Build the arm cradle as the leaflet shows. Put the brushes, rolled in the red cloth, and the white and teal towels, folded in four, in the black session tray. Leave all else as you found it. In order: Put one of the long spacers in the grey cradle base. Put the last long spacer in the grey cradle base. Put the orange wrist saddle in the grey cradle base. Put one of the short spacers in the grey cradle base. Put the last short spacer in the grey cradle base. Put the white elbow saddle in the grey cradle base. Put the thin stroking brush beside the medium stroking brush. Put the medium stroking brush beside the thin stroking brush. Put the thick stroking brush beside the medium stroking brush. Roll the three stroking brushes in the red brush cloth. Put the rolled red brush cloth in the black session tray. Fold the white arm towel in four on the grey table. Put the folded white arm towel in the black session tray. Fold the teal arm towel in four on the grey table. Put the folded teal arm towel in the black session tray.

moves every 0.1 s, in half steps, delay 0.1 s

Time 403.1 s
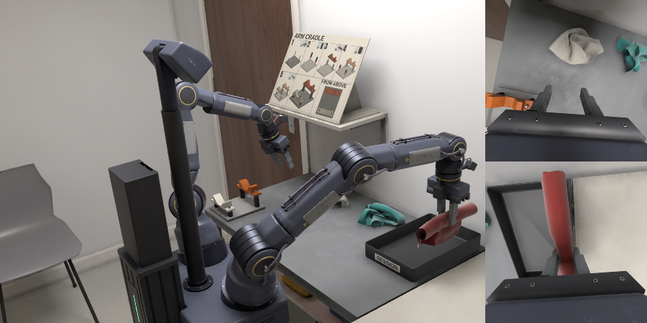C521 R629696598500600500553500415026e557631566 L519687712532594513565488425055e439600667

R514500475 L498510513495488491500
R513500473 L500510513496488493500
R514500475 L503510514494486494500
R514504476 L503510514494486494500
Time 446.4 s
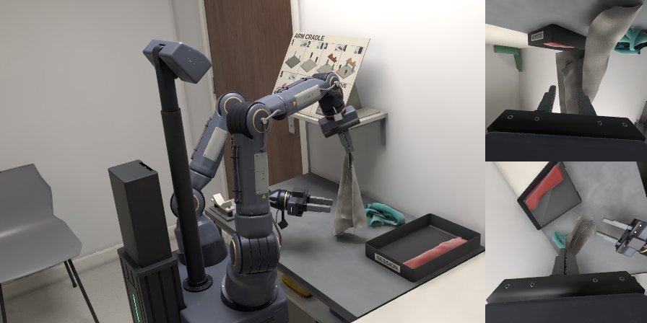C521 R567649638530595511405531493002e493599577 L552693636596508472528499596039e480615671

L522502490
L521502493498500496500
L521502493
L521502493499500498497
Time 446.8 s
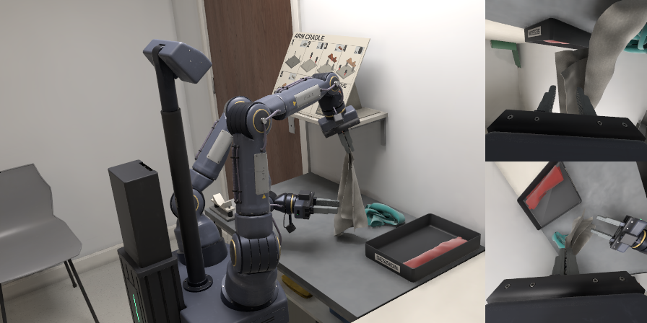C521 R567649638530595511405531493002e493599577 L557694635596504472528500596039e485618670

L523500492
L521498493
L520498494
L513498495
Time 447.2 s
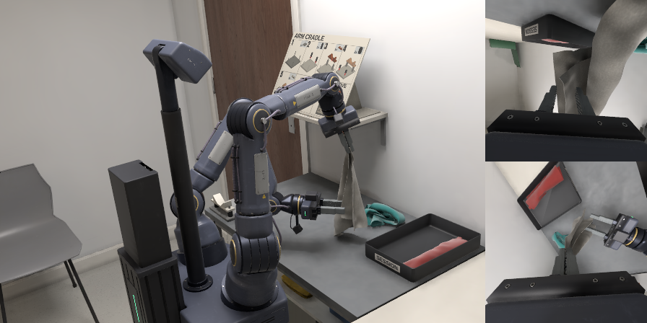C521 R567649638530595511405531493002e493599577 L562694633596503472528500596036e487619669

L507498496
L504498498
hold
hold
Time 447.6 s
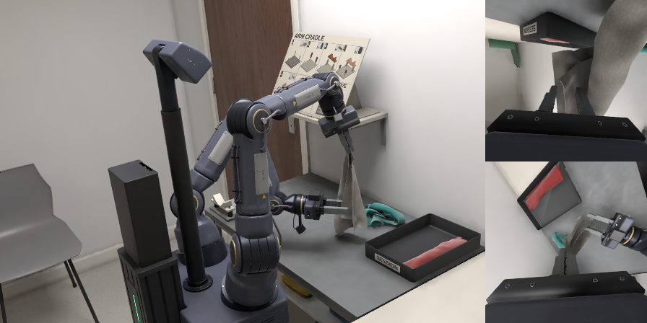C521 R567649638530595511405531493002e493599577 L563694633596503472528500596036e487619669

L497500499500500500491
hold
hold
hold
L499498498502500499491
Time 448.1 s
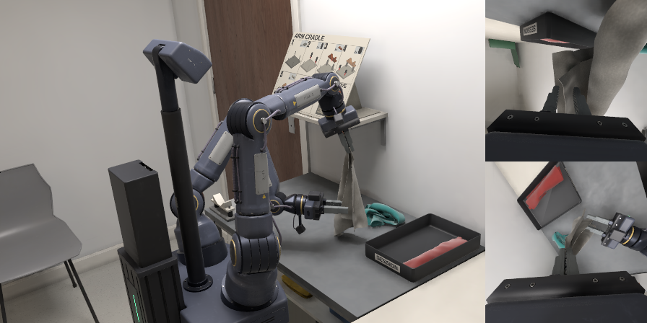C521 R567649638530595511405531493002e493599577 L563694633596504472528500596027e487619669

hold
hold
L498498501500500500491
hold
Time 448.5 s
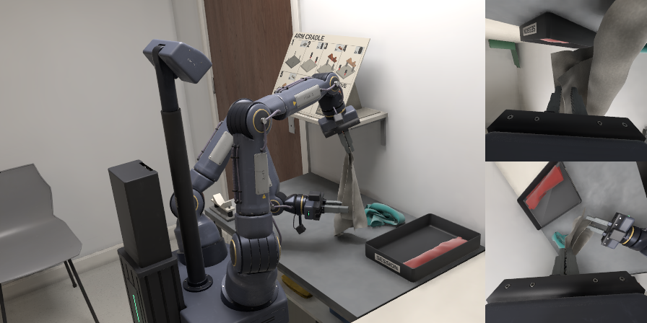C521 R567649638530595511405531493002e493599577 L563694633596503472528500596008e487619669

hold
hold
L499498498500500500495
hold
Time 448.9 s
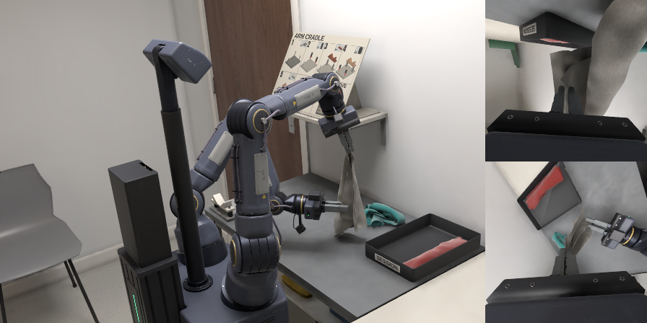C521 R567649638530595511405531493002e493599577 L563694633596504472528500596002e487619669

hold
hold
hold
hold
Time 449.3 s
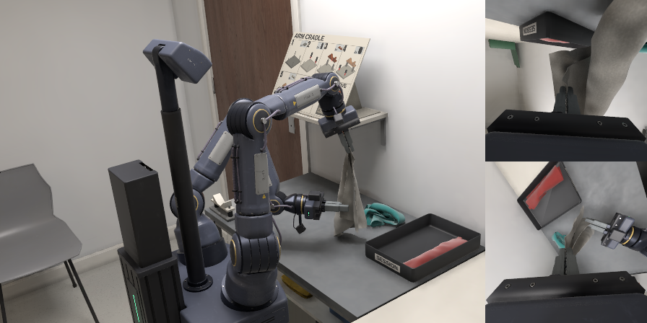C521 R567649638530595511405531493002e493599577 L563694633596504472528500596002e487619669

L497500499
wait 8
R497498499 L497498499
L494498501501500502500
R497500499500498500500 L491500500502500504500
L488500499504502503500
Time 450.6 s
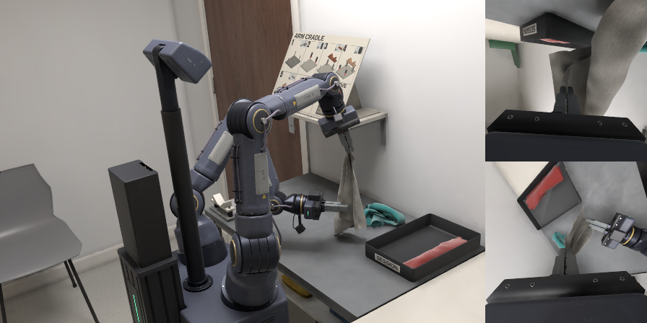C521 R567649638530595511405531493002e494599577 L563694633596504472528500596002e486618669

R497500499501498502500 L487500500505502504500
R496500497 L486500503505502504500
R496500497503496501500 L483498502505502504500
L478498505506502506500
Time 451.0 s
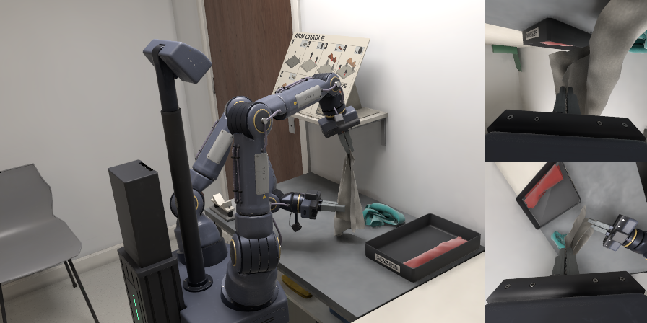C521 R567650638529595512405530491002e494598575 L560694634595508471529497596002e483616669

R497500499502496499500 L475498504508504507500
R496500497502496499500 L476498506508504507500
R495500498501496502500 L476498506508504507500
R495500498501496502500 L474496507509504509500
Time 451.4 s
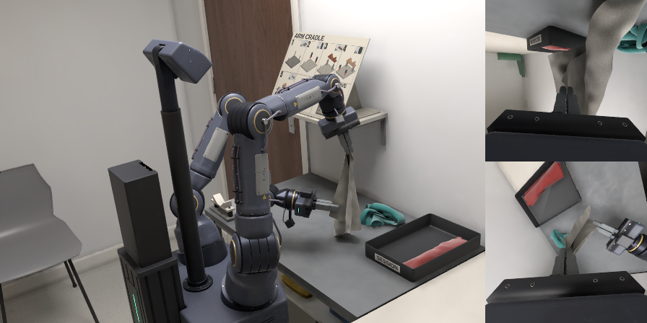C521 R566650638529595514405530489002e494598574 L555694635594515470532494595002e476612670

R495502498503494501500 L471494509510504510500
R494502497503494501500 L471494509510504510500
R496502497503494501500 L472496511510504510500
R497502499503494501500 L472496515512506509500
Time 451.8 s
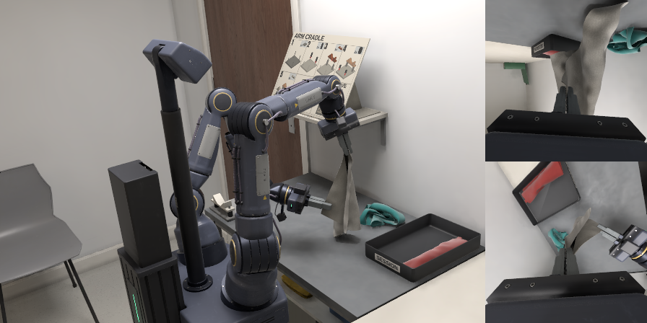C521 R565651638527595517406530485002e495598572 L549693637592524468535489593002e466607670

R496502497503494501500 L473494517513506511500
R495502498501494502500 L475492520511506512500
R495500498502494504500 L476490522513506511500
R495500498504492503500 L478490526514506513500
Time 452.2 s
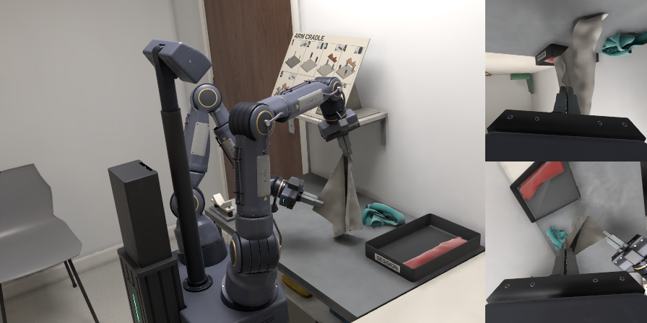C521 R565651638525595519406529481002e496597570 L543692642588535467541484590002e453603671

R494500497503492501500 L478490526514506513500
R494502497503492501500 L478488528514506513500
R496504497503492501500 L479486529514506513500
R498504496503492501500 L479486529514506513500
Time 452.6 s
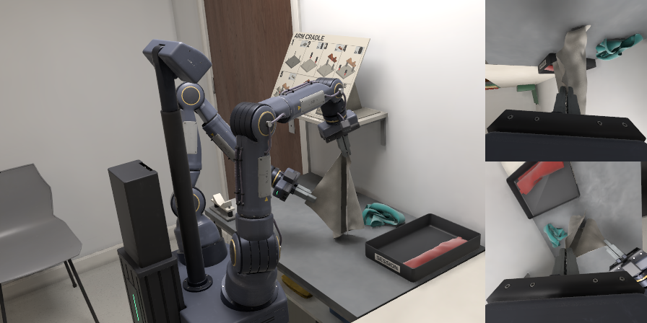C521 R564652638523595523407528476002e497597568 L538690648582547467546479586002e440601671

R496502497504492503500 L482484530514506513500
R494502497504492503500 L485482531515506515500
R495502496503494501500 L487482534515506515500
R495502496503492501500 L489482535515508515500
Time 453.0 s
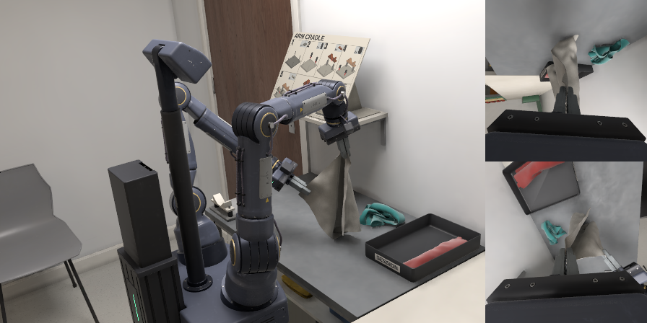C521 R563653638520594526408527471002e498597565 L535686655575558470552475581002e431601669

R495504498504492503500 L490482533515508515500
R495504498504492503500 L491480530515506515500
R495502498503492501500 L495480528515506515500
R495502498503492501500 L495476528515506515500
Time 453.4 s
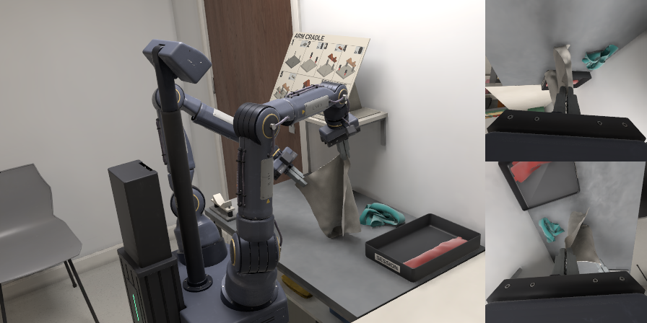C521 R563654637517594529410527466002e499597563 L533682663567569473559472576002e428600668

R496502497504492503500 L495474528515506515500
R496502497504492503500 L494474526514506513500
R496502497503492501500 L494476523516506512500
R495502498503492501500 L494476523516506512500
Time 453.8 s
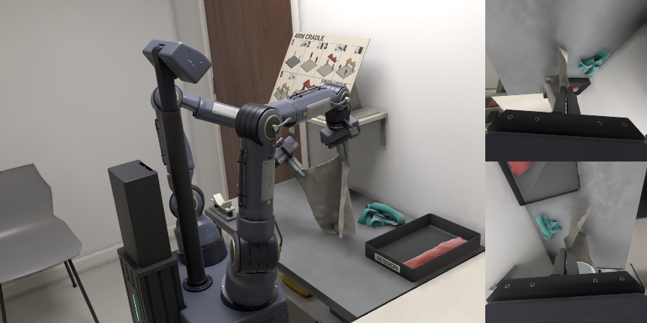C521 R562655637514594532412526461002e500597561 L532677669558578478566471570002e428600667

R495502498501494502500 L496474522514506513500
R494502497501494502500 L497474520511506512500
R495502496503494501500 L498476517511504512500
R495500496503494501500 L496476514513504511500
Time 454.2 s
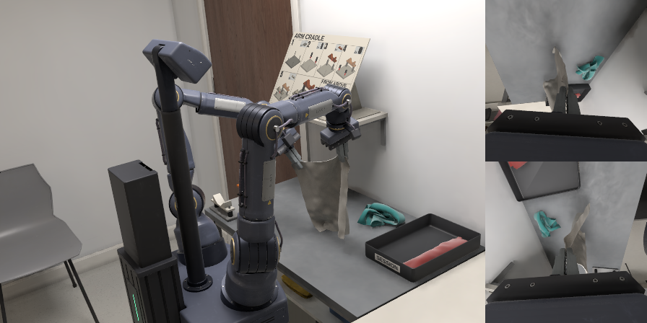C521 R561655637511593534413526457002e501597560 L532672674550585483571471564002e429600667

R494500497504494503500 L497474511512506509500
R495502498503494501500 L499474510510506510500
R496502497501494502500 L500476509509504509500
R496502497501494502500 L500476509509504509500
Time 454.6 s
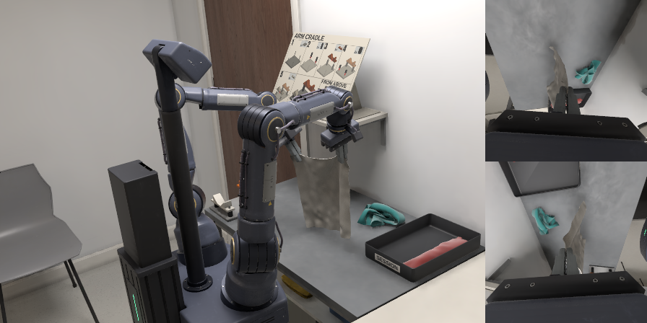C521 R560656637509593537415526454002e501597559 L532666677542590489576472559002e432600667

R496500497503494501500 L499476507509504509500
R496500497 L503478505508504507500
R496500497501496502500 L505480504507502505500
R496500497 L503484505507502505500
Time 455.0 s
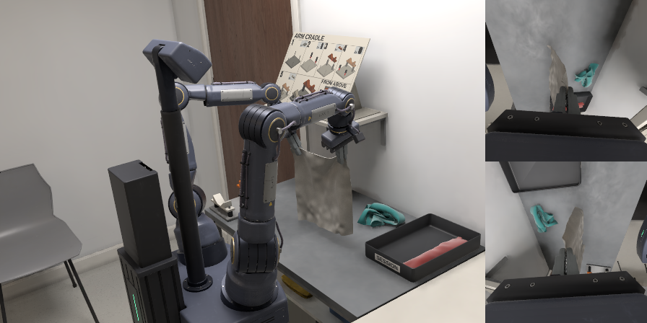C521 R560656637506592538417526451002e502597558 L532662679536593494579473555002e435600666

R496500497500496500500 L499486503506504506500
R495500498502496499500 L498486501505502504500
L500488500505502504500
L500490500
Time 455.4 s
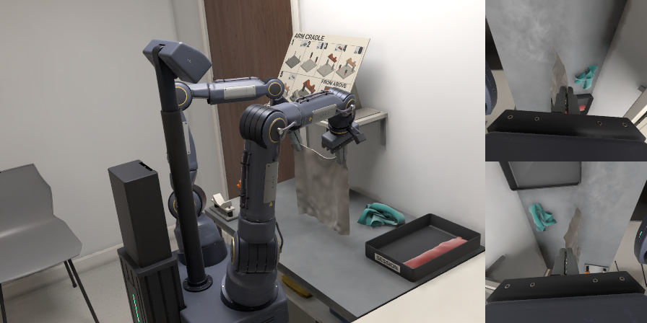C521 R559657636505592539418526449002e502597557 L532659680533594497581473553002e437600666

R499500498500498500500 L501492502504502503500
hold
R496500497
L499498498
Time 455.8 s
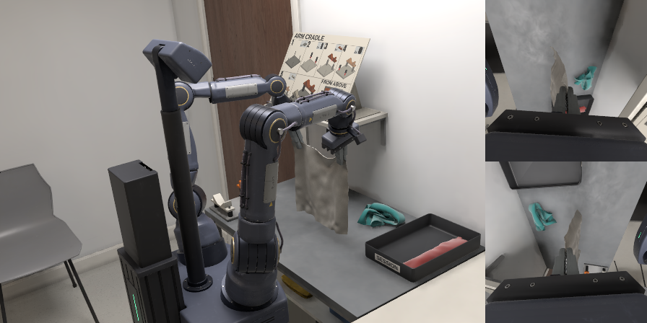C521 R559657636505592539418526448002e502597557 L533657680531595499582474551002e438600666

hold
hold
hold
hold
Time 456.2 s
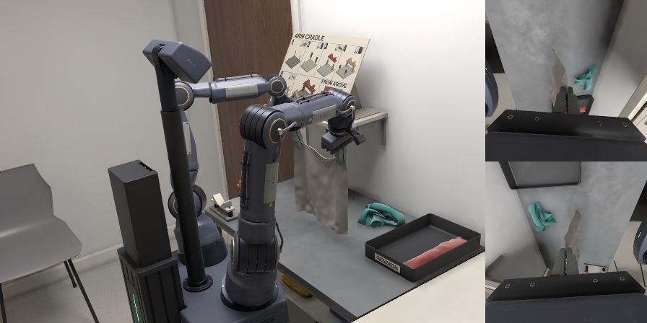C521 R559657636505592539418526448002e502597557 L533657680531595499582474551002e438600666

hold
hold
hold
hold
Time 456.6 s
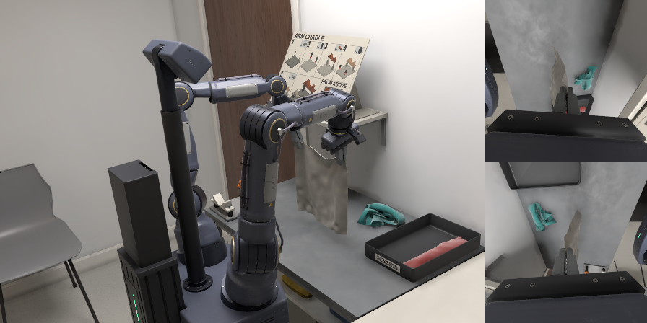C521 R559657636505592539418526448002e502597557 L533657680531595499582474551002e438600666

hold
hold
hold
hold
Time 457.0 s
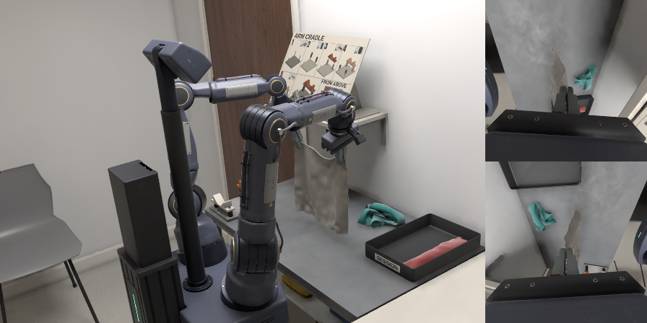C521 R559657636505592539418526448002e502597557 L533657680531595499582474551002e438600666

hold
hold
hold
hold
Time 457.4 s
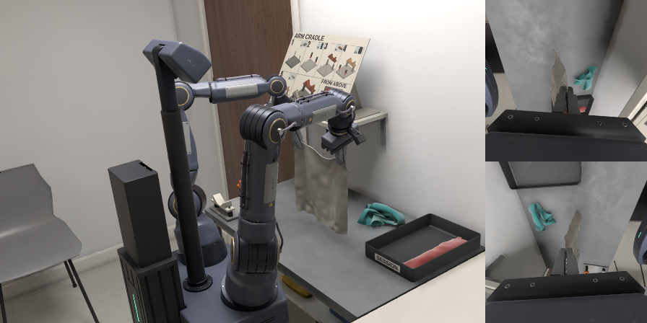C521 R559657636505592539418526448002e502597557 L533657680531595499582474551002e438600666

hold
hold
hold
R500502500 L500502500
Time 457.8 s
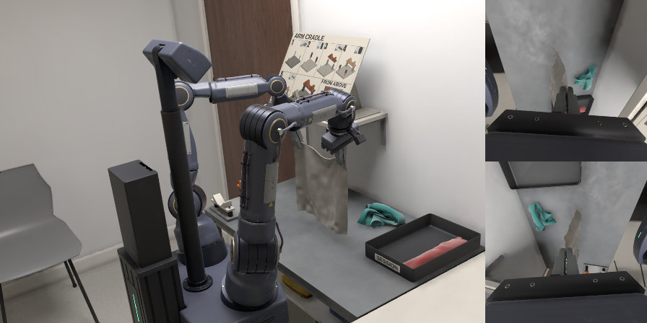C521 R559657636505592539418526448002e502597557 L533657680531595499582474551002e438600666

R503504501502500499500 L501504502
R506510503 L502508504502500499500
R508514502503500496500 L505512504503500496500
R504516500 L502516504
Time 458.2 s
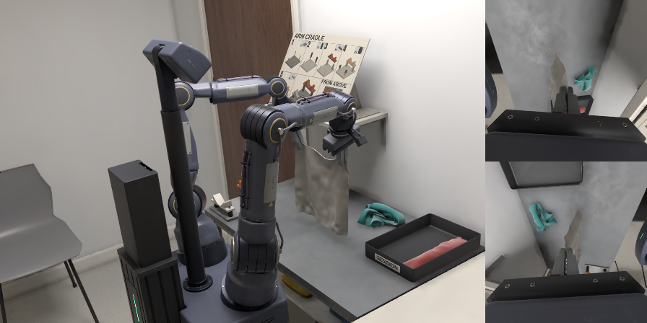C521 R561659637506592540419527449002e503597558 L534659681532595500582473551002e438600666

R498516496 L496518500
R489516492 L488518495
R481516490 L481516490
R476516486499500503500 L474514482499500503500
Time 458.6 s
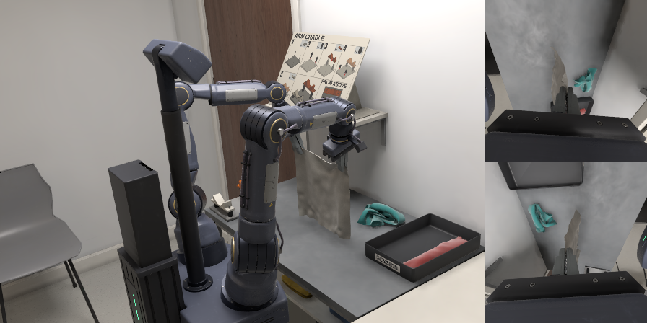C521 R559663636506591540419528449002e502597556 L532664680532595500581472551002e436600666

R473514483497500504500 L472514481497500504500
R472514481497500504500 L472514481497500504500
R472516481497500504500 L473514480497500504500
R472516481497500504500 L473516483497500504500
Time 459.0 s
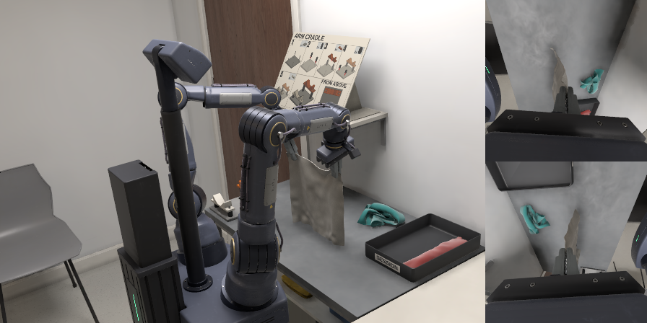C521 R553667632504592538418525448002e502597551 L526667676530595498582475552002e432600666

R473514483497500504500 L474516485497500504500
R472516481497498504500 L474516485497500504500
R472516481497500504500 L473518483498502505500
R473516483497500504500 L473518483498500505500
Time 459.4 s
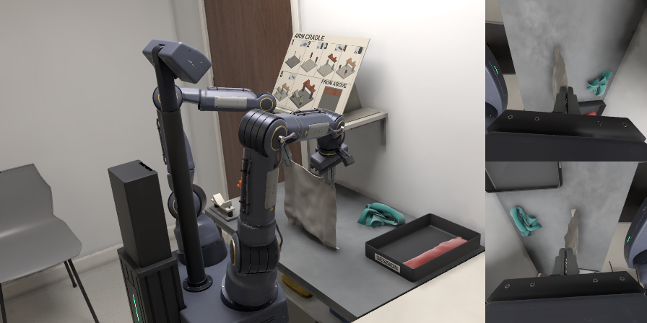C521 R547671629501593537417522448002e502598545 L520671673527596497583479552002e428600666

R473518483497500504500 L473516483497500504500
R473520483498500505500 L472518481497500504500
R475520484497500506500 L472520481497500504500
R477520483 L474518485497500504500
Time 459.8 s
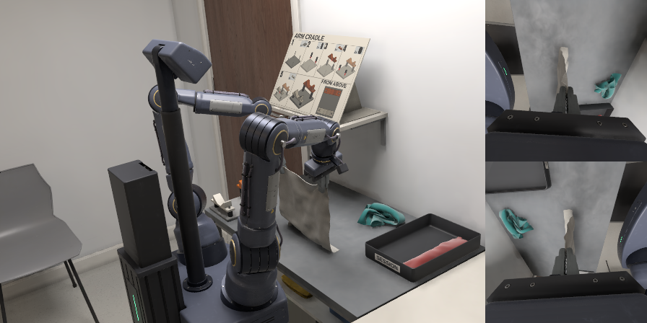C521 R542675625498594535417517448002e502598542 L515676669524597495583482552002e424600666

R475522484497500504500 L474520485496500505500
R474524485496500505500 L475520484497500506500
R475524486496500505500 L476522486497500506500
R476522486498500505500 L476524486
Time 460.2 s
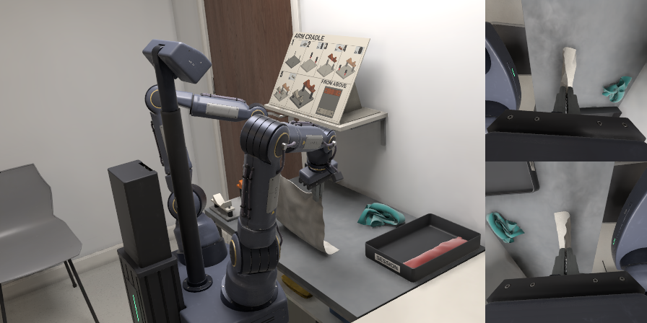C521 R537681622495594533416513448002e503599539 L509681666520598492584487553002e423601666

R476520486498498505500 L476524486497500504500
R475522484496498505500 L475522484497500506500
R475522484496500505500 L476522486497500506500
R476522486498500505500 L478524485497500504500
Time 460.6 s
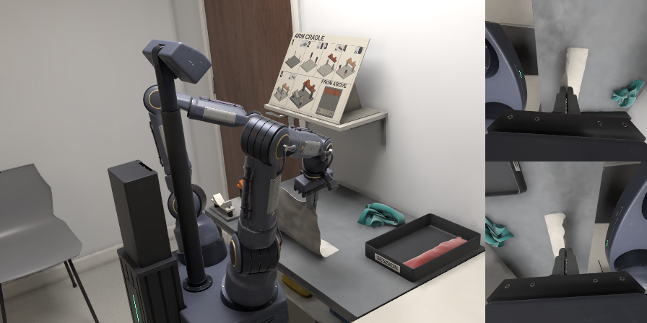C521 R532686619491595530416509447002e503599537 L504686663517598490584491553002e421601666

R479524486498500505500 L477524483497500504500
R479524486496500505500 L478522485497500506500
R479526486496500505500 L479524486497500506500
R480524488497500506500 L480524488496500505500
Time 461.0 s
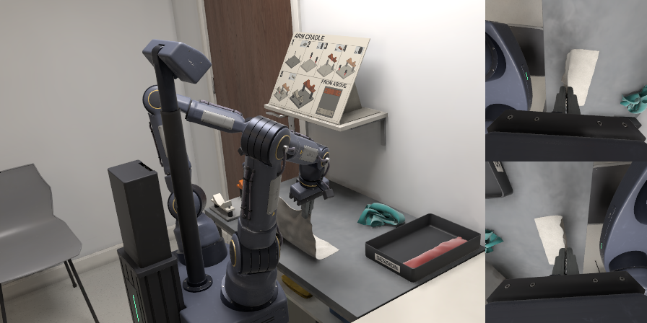C521 R528691616488595528416505446002e503599537 L500691660513598488585495553002e421601666

R482522487497500506500 L480522488496500505500
R483518486 L481518490
R487514489499500503500 L485514492499500503500
R491508491 L488508495499500503500
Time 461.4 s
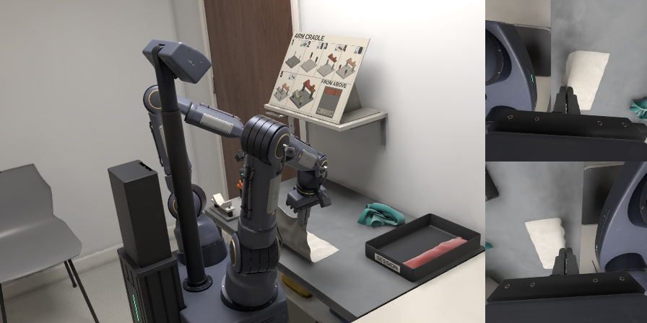C521 R524696614484595527416501446002e503599538 L496696658510598486585499553002e421601666

R494504494498500501500 L492506498
R496502497
hold
hold
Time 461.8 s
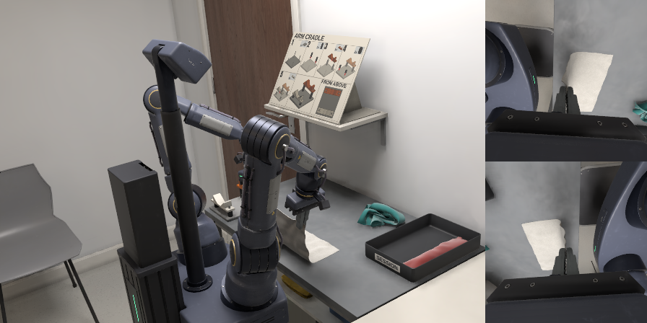C521 R523697613484595526416500446002e503599539 L495697658509599486585500553002e421601666

hold
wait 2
R500500500 L500500500498500501500
R501502502 L503502501
R505504504499500503500 L506506506499500503500
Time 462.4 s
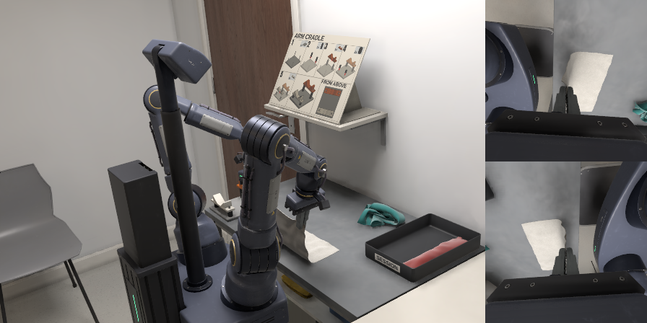C521 R523697613484595526416500446002e503599539 L496697658509598485585500553002e422601666

R508506507497500504500 L509508509499500503500
R511510512497500504500e492490552 L513508511497500504500
R513512516497500506500 L515508515496500505500
R516512517497500506500 L516512517497500506500
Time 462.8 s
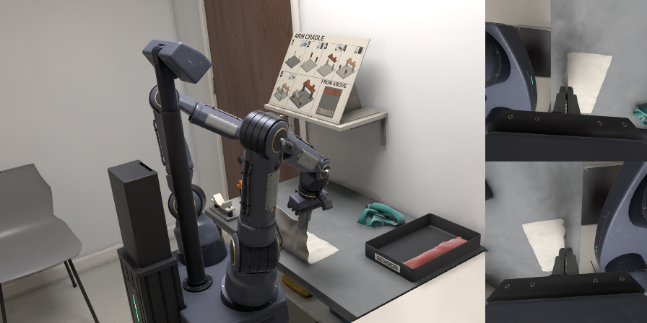C521 R525699615481595524416497446002e502597550 L498699660507598484585503553002e429600667

R517514518497500506500 L518514517497500506500
R517512518497500504500 L519512515497500504500
R516512517497500504500 L519512515497500504500
R517514514497500506500 L518512513497500506500
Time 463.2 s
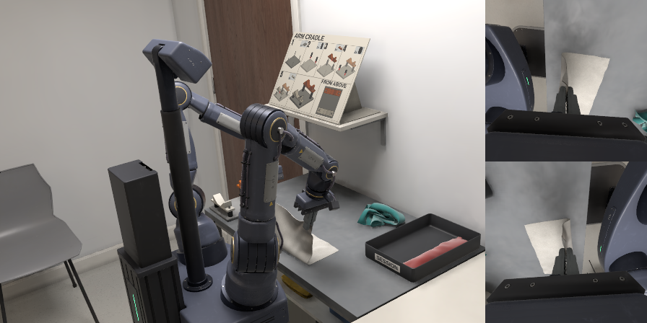C521 R529702620477595522416492447002e503597562 L502702664502598481584508553002e438600668

R519516515496500509500 L517514514495500507500e549504498
R518514513496502509500 L517516514495500507500e550506500
R516514509495500507500 L517514511496500509500
R516514509493500508500 L516514509494500510500
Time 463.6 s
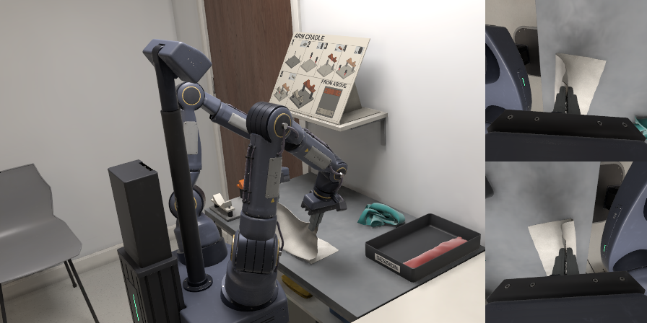C521 R534705623471594519416484448002e508600573 L507705667496597477584515553002e449601668

R517516511494500510500 L516516509494500510500
R517516514494500510500 L516516509494500510500
R517516511494500510500 L516516509493500508500
R518518508496500509500 L516518509493500508500
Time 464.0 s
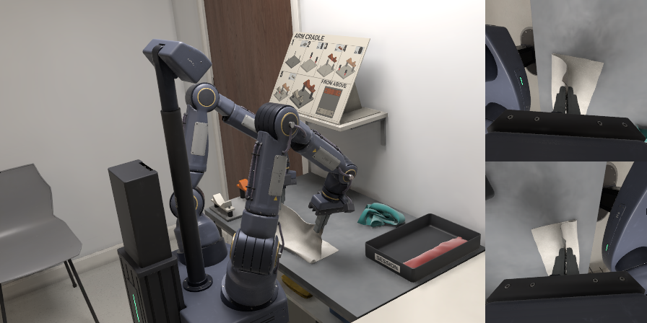C521 R538709626464592513418476448002e513604582 L511709670489596473582524552002e459604670

R517520507494500510500 L517518507494500510500
R517520507492500511500 L515520508495500512500
R514520509494500510500 L512522509494500510500
R512520509494500510500 L513522507492500511500
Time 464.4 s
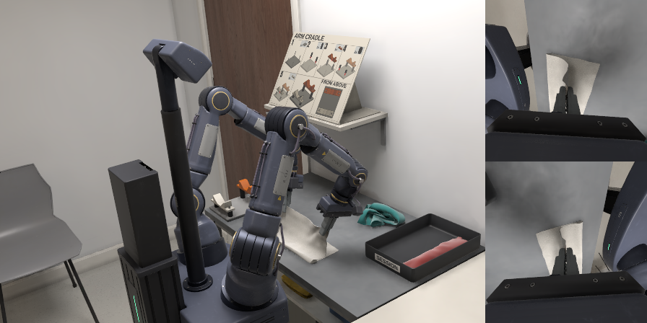C521 R542714628457590509420467450002e520609590 L514714672481593468580533550002e469609673

R511520508492500511500 L514522504492500511500
R511522508491500514500 L512520505493500513500
R511522508493500513500 L508520507493500513500
R508522507492502511500 L507522505491500512500
